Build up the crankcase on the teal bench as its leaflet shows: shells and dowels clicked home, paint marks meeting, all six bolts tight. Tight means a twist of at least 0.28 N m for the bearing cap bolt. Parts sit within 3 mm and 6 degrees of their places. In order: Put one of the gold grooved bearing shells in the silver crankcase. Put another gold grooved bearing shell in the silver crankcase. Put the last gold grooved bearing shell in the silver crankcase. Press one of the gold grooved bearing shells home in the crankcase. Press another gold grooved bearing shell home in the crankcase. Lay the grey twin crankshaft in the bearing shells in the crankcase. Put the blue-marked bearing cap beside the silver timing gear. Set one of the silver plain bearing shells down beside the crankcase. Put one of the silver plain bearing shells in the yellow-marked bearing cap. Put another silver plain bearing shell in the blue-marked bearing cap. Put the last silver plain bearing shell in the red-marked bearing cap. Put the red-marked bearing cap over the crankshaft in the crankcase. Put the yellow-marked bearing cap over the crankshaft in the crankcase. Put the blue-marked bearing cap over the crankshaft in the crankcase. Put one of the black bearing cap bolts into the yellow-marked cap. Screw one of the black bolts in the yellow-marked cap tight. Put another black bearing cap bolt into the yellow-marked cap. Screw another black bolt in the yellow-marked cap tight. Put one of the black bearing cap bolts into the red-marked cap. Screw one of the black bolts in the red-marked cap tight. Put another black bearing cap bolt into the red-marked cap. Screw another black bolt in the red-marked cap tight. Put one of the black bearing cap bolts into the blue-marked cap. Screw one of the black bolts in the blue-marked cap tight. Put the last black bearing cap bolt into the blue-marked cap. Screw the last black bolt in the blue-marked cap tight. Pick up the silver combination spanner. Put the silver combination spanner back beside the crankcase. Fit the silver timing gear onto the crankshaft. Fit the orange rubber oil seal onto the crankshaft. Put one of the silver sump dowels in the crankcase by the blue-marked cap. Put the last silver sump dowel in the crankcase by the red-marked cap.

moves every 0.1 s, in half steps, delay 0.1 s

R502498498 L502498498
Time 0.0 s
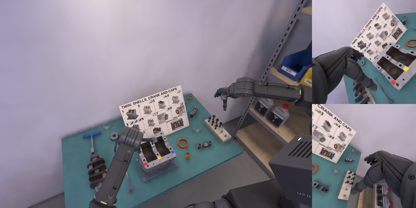C546 R572659404500600500479500598080t513490603i518589604m503589605r489590602l476588586e651622361 L467662349500600500521500402081t513510603i518411604m503410605r489410602l476412586e450647260

R502500498
L502500498
Re500496502 Le500494500
Re502492502 Le500492498
R504500498e502488504 Le500490498
Re502486504 Le500490496
Re502484504 Le502486496
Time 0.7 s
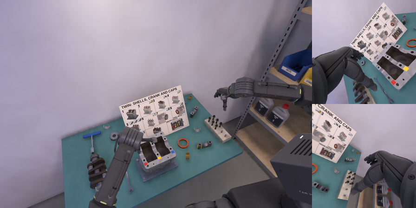C546 R572659404500600500479500598080t513490603i518589604m503589605r489590602l476588586e651621362 L467662349500600500521500402081t513510603i518411604m503410605r489410602l476412586e450647260

Re502482506 Le502484496
Re502478506 Le502482494
Re502476506 Le502480494
Re500474506 Le504478492
Re500474506 L504500498e504476492
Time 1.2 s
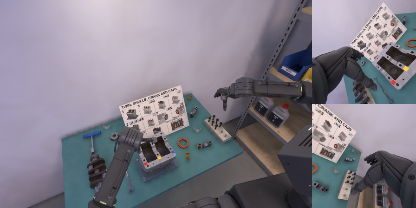C546 R572659404500600500479500598080t513490603i518589604m503589605r489590602l476588586e651617363 L467662349500600500521500402081t513510603i518411604m503410605r489410602l476412586e450644259

R502500498e500474506 Le504474492
Re500474506 Le504474492
Re500474506 L502498498e504472492
Re498474506 Le506470492
Re498472506 Le506466492
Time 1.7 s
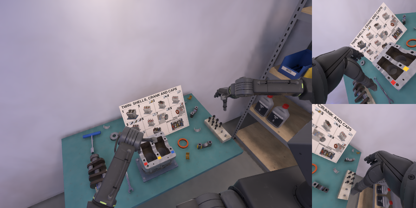C546 R572659404500600500479500598080t513490603i518589604m503589605r489590602l476588586e652611364 L467663349500600500521500402081t513510603i518411604m503410605r489410602l476412586e451639257

Re498472506 Le506462490
Re498470506 Le506458490
Re496470506 Le506456492
Re496470506 Le504454492
Re496470504 Le504454494
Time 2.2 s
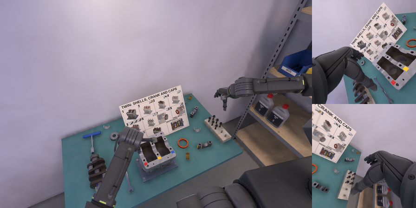C546 R572659404500600500479500598080t513490603i518589604m503589605r489590602l476588586e651605365 L467662349500600500520500402081t513510603i518411604m503410605r489410602l476412586e453632255

Re496472504 Le504454494
Re496472504 Le502452496
Re496476504 Le502456498
Re496480502 L502496498e500460500
R504498498e496484502 Le500468500
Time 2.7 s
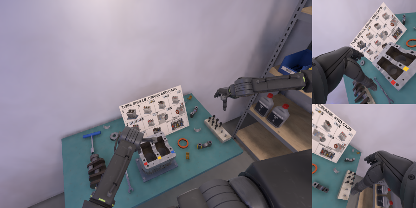C546 R572659404500600500479500598080t513490603i518589604m503589605r489590602l476588586e650599366 L467663349500600500520500402081t513510603i518411604m503410605r489410602l476412586e453623253

Re496486502 Le500472500
R502496498
R502496498e498490502 Le500480502
hold
hold
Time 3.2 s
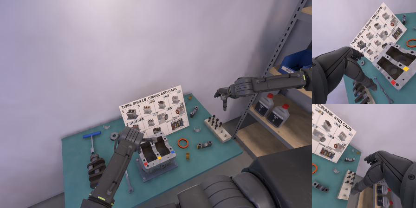C546 R572659404500600500479500598080t513490603i518589604m503589605r489590602l476588586e650596366 L467663349500600500520500402081t513510603i518411604m503410605r489410602l476412586e454618253

hold
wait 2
Li499500500m500506500r500501500
Li498500500m500528495r500517501l501507503
Li496500500m501547477r501544490l503531505
Li496500500m502542464r502553464l506551488
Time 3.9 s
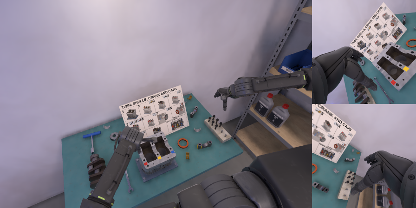C546 R572659404500600500479500598080t513490603i518589604m503589605r489590602l476588586e650596366 L467662349500600500521500402077t513510603i516411604m503430603r490421603l477417588e454617253

Lm502523467r502536457l505545464
Lm501507482r501512468l505521461
Ll501503477
Lm500500495r500500497l500499493
L506498498t500498501i500503501r500500497l500500498
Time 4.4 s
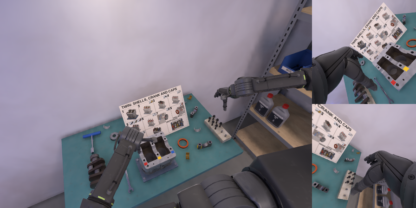C546 R572659404500600500479500598080t513490603i518589604m503589605r489590602l476588586e650596366 L467662349500600500521500402060t513511603i513412604m505463566r491467559l482467552e454617253

L520502501500502502500t500492501i500508501
L538508507500504502500t500489501i500505501l500500499
L562516514500506504500i500503500
L581524520500506504500i500499499
L593528523500508504500t500500499i500498498
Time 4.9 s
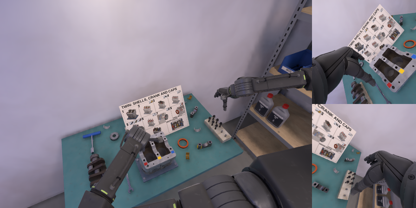C546 R572659404500600500479500598080t513490603i518589604m503589605r489590602l476588586e650596366 L474664351499600500518500402044t513499606i513422607m505463562r491467556l482467550e452614257

L603532527500510504500t500502498
L607532531500510504500t500500499e542618567
L609532531500510504500t500498500i500499500e540594573
L607530531500510504500t500499500i500502500e536568579
L607530531500510504500e534550581
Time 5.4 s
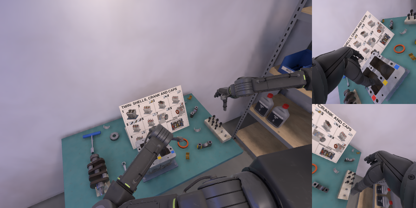C546 R572659404500600500479500598080t513490603i518589604m503589605r489590602l476588586e650596366 L494672357496600499513500401045t513499604i513420605m505463562r491467556l482467550e458633269

L605530529502510504500e534540581
L603530527502510504500e534532581
L593528523500510504500e530520579
L583524522500508504500e526510573
L563518516500506502500e522502559
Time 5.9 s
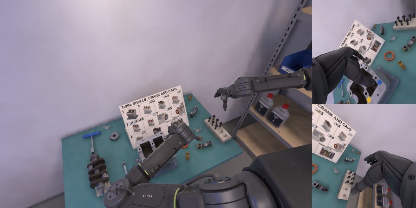C546 R572659404500600500479500598080t513490603i518589604m503589605r489590602l476588586e650596366 L515678363492600500506500400043t513499604i513423605m505463562r491467556l482467550e465642285

L546512511500504502500
L526506505
L514502500500502500500
hold
L502498498
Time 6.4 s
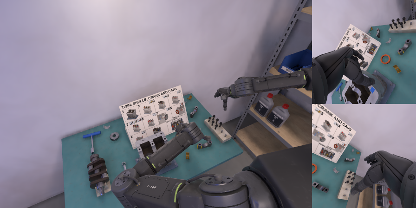C546 R572659404500600500479500598080t513490603i518589604m503589605r489590602l476588586e650596366 L522680366491600500504500400043t513499604i513423605m505463562r491467556l482467550e468643294

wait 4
L502498496
hold
hold
hold
L506516500500502500500
L510536504500504502500e508510504
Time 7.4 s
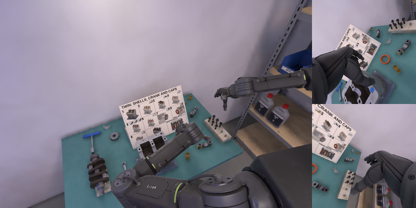C546 R572659404500600500479500598080t513490603i518589604m503589605r489590602l476588586e650596366 L522680365491600500503500400043t513499604i513423605m505463562r491467556l482467550e468643293

L518562505500506504500
L524584509500508506500
L528598509502508506500
L530604509502508506500
L530606509502510508500
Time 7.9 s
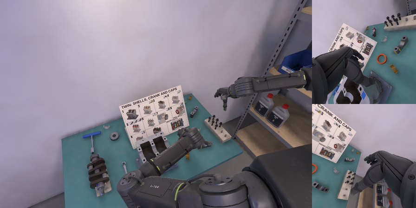C546 R572659404500600500479500598080t513490603i518589604m503589605r489590602l476588586e650596366 L525693367489599500499500400043t513499604i513422605m505463562r491467556l482467550e473648294

L530606509500510508500e544534511
L528596507500508506500
L526584505502508504500
L520566503502506504500
L514546502
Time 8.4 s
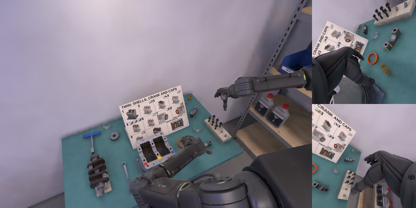C546 R572659404500600500479500598080t513490603i518589604m503589605r489590602l476588586e650596366 L531714370484599501493500400043t513499604i513422605m505463562r491467556l482467550e481655296

L508526500
hold
hold
hold
hold
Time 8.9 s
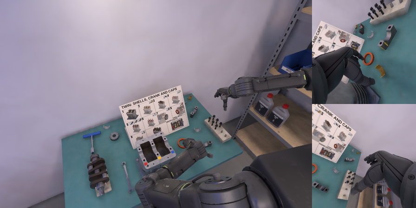C546 R572659404500600500479500598080t513490603i518589604m503589605r489590602l476588586e650596366 L533720370483598502491500400043t513499604i513422605m505463562r491467556l482467550e485657296

L502512498
L502528498500502500500
L502552500
L500568500
L500570500500502500500
L502564498e526514507
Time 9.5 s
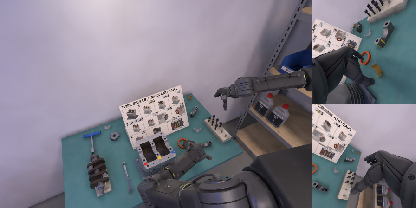C546 R572659404500600500479500598080t513490603i518589604m503589605r489590602l476588586e650596366 L533726370483599502491500400043t513499604i513422605m505463562r491467556l482467550e487659296

L502550498
L500536498
L500520498
hold
hold
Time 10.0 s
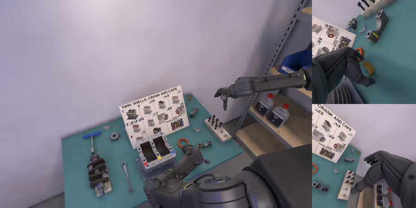C546 R572659404500600500479500598080t513490603i518589604m503589605r489590602l476588586e650596366 L533738370483598502490500401043t513499604i513422605m505463562r491467556l482467550e492661296

hold
Lt500497500i500504500
Lt500491500i500509500
Lt500487500i500513500
Lt499489500i499511500
Lt500498500i500503500r500499499
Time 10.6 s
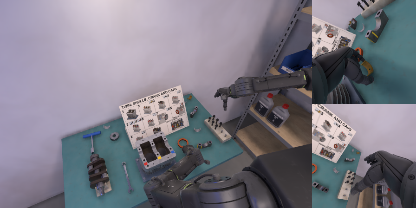C546 R572659404500600500479500598080t513490603i518589604m503589605r489590602l476588586e650596366 L533738370483599502490500401031t513491604i513431605m505463562r491467556l482467550e492662296

Lt500494499i500507499m500500498r500500498l500500498
Lt501490499i501511498m500500497r500500497
Ll501500498
Lt500488498i501512498m500500497r500500497l501500498
Lt500487498
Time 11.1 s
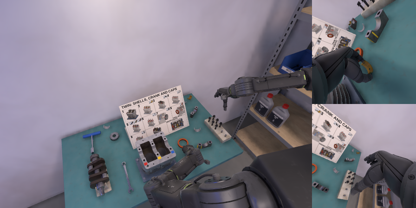C546 R572659404500600500479500598080t513490603i518589604m503589605r489590602l476588586e650596366 L533738370483599502490500401024t513487604i513437605m505463560r492467553l482467548e492662296

Lm500500497r500500498l500500498
Lr500500498l500500498
hold
Lt501488498i502512498m500500498r500500498l500499498
hold
L500488498
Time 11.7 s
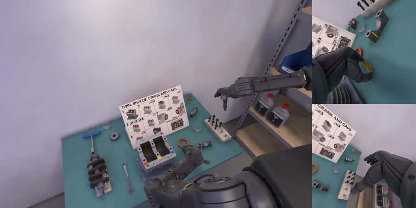C546 R572659404500600500479500598080t513490603i518589604m503589605r489590602l476588586e650596366 L533738370483599502490500401023t512486604i513437605m505463555r492467550l482466545e492662296

L500470498500496500500m500499498r500499499l500499499
L498442498500492500500
L498414498500488500500
L496394496500486500500
L498384496500486500500r500499499e468476507
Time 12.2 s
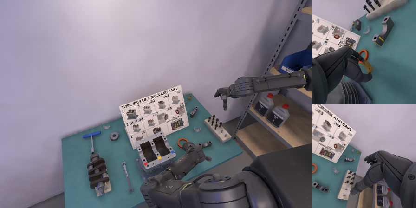C546 R572659404500600500479500598080t513490603i518589604m503589605r489590602l476588586e650596366 L533728370483599501495500400024t512486604i513437605m505462553r492466548l482465543e489660296

L498380496500486500500
L498378498500486500500
L496388498498486500500
L496406500498488500500e471456543
L500422500500490500500e451400591
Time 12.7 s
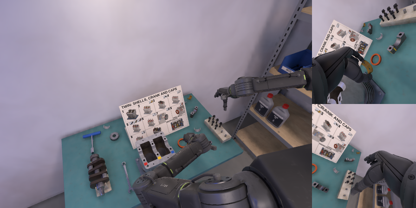C546 R572659404500600500479500598080t513490603i518589604m503589605r489590602l476588586e650596366 L532706370484599500504500400024t512486604i513437605m505462553r492465547l482465543e483656297

L494434500500490502500e442352620
L466442499498482502500t502488498r499499499e445344602
L430448498496474502500e448360560
L404460499496466500500e449390520
L388476497498464500500
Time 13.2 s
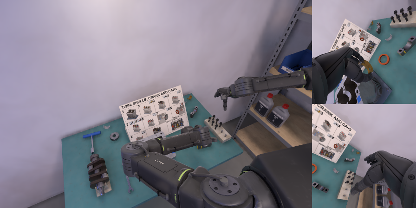C546 R572659404500600500479500598080t513490603i518589604m503589605r489590602l476588586e650596366 L526692370483599498516501401024t513486604i513437605m505462553r491464547l482465543e473632314

L388492497498466500500e457454471
L396500497500470500500
L418502498500476500500
L438502500500482502500
L462500499500488502500
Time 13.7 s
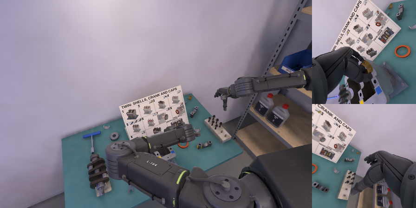C546 R572659404500600500479500598080t513490603i518589604m503589605r489590602l476588586e650596366 L506691370485599494537500407024t513486604i513437605m505462553r491464547l482465543e464621308

hold
hold
hold
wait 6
L500504496
L498510496500498500500
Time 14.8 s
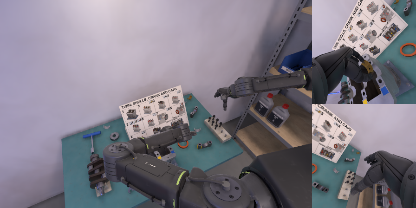C546 R572659404500600500479500598080t513490603i518589604m503589605r489590602l476588586e650596366 L502691370484599493540500408024t513486604i513437605m505462553r491464547l482465543e462621307

L498520494
L498526494
L500528496
L500524498
L500518498
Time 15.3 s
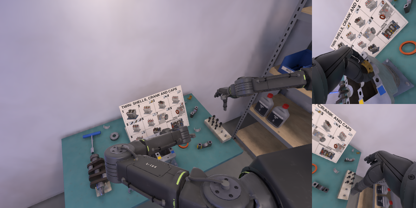C546 R572659404500600500479500598080t513490603i518589604m503589605r489590602l476588586e650596366 L501695369484598493541500409024t513486604i513437605m505462553r491464547l482465543e463623306

L500514496
hold
hold
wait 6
Lt500491499i500510499
Lt500496500i500504500
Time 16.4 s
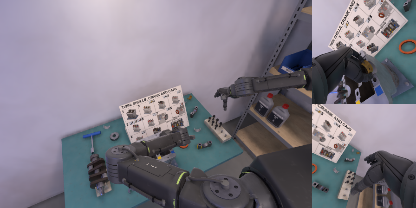C546 R572659404500600500479500598080t513490603i518589604m503589605r489590602l476588586e650596366 L501698369484599493541500409024t513486604i513437605m505462553r491464547l482465543e463624306

Lt500501500i500499500
Lt500501500
Lt500501500i500498500
Lt500502500i500498500
Lt500503500i500497500
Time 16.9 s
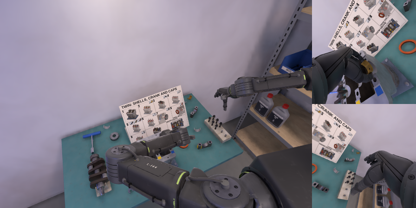C546 R572659404500600500479500598080t513490603i518589604m503589605r489590602l476588586e650596366 L501698369484599493541500409027t513487604i513434605m505462553r491464547l482465543e463624306

Lt500504500
L502500498500500500500
Lt500501500m500501504r500500503l500500501
Lm500502506r500501503l501502505
Li500499500m500501506r500502506
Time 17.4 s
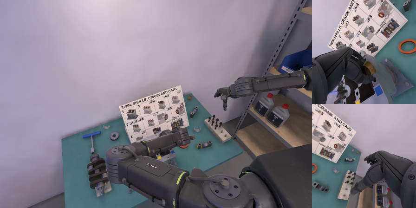C546 R572659404500600500479500598080t513490603i518589604m503589605r489590602l476588586e650596366 L501698369484599493541500409031t513491604i513432605m505463555r491465548l482465544e464624306

Lm500500504l500501503
Ll500500501
Ll500500501
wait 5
Lm500500501r500500501
Ll500500501
L502494498m500500502r500500501
L502486498r500500501
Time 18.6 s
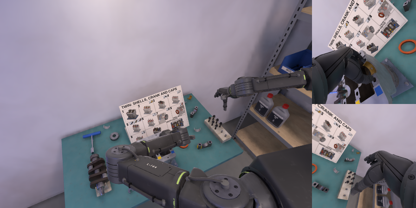C546 R572659404500600500479500598080t513490603i518589604m503589605r489590602l476588586e650596366 L501698369484599493541500409031t513491604i513431605m505463561r491467554l482467549e464624306

L502482498
hold
L502492498
hold
hold
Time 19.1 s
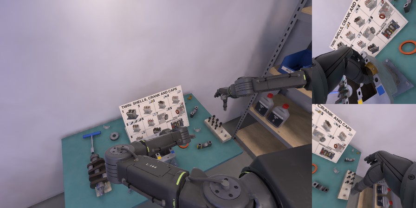C546 R572659404500600500479500598080t513490603i518589604m503589605r489590602l476588586e650596366 L501696369484599493541500409031t513491604i513431605m505463562r491467555l482467550e463624306

hold
Lt500495500i500505500
hold
Lt500495500i500505500
Lt500496500i500505500
Lt500496500
Lt499496500
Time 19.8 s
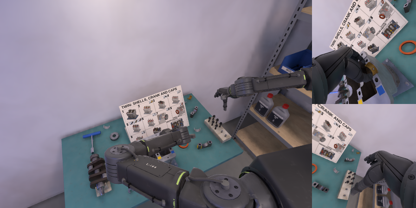C546 R572659404500600500479500598080t513490603i518589604m503589605r489590602l476588586e650596366 L501696369484599493541500409023t513485604i513437605m505463562r491467555l482467550e463623306

Lt500494499i501506499
Lt499500500i500501500
Lt500497500i500503500
Lt500501501i499498501
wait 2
Lt500501500
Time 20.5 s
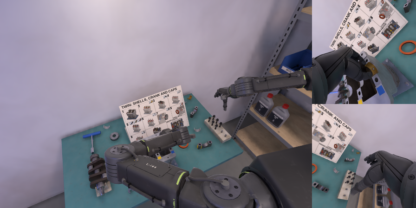C546 R572659404500600500479500598080t513490603i518589604m503589605r489590602l476588586e650596366 L501696369484599493541500409017t513481605i513440606m505463562r491467555l482467550e463623306

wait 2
L500500498
L500502498
L502504498e502496506
L502506498
L504506500
L504506500
hold
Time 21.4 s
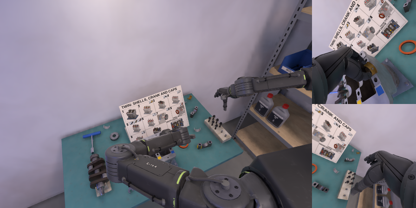C546 R572659404500600500479500598080t513490603i518589604m503589605r489590602l476588586e650596366 L501697369484599493541500409018t513482605i513440606m505463562r491467555l482467550e463623307

L502504498
L502506498
L502508498i500500499
L500508498
L500508498
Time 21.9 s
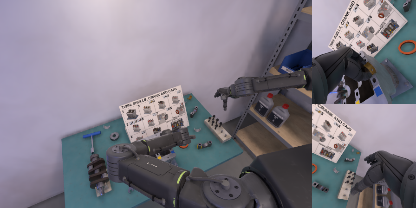C546 R572659404500600500479500598080t513490603i518589604m503589605r489590602l476588586e650596366 L502698370484599493541500409018t513482605i512440605m505463562r491467555l482467550e464624307

L500510498
L500512498
L500514498
L498516496
L500500498i500500501
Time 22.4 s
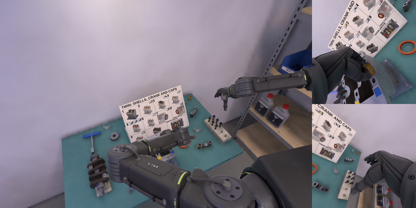C546 R572659403500600500479500598080t513490603i518589604m503589605r489590602l476588586e650596366 L502698370485599493541500409018t511482604i512440605m505463562r491467555l482467550e464624307

Lt502499500
Li500500501
Lt502500500
Lt501500500
Lt499500500i500498500
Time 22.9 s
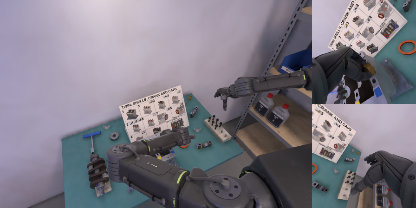C546 R572659404500600500479500598080t513490603i518589604m503589605r489590602l476588586e650596366 L502698370484599493541500409017t513482604i513441605m505463562r491467555l482467550e464624307

L500502496t499500500i500498500
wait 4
L496498496i500498500
L494494496
L494494496
Li499500500
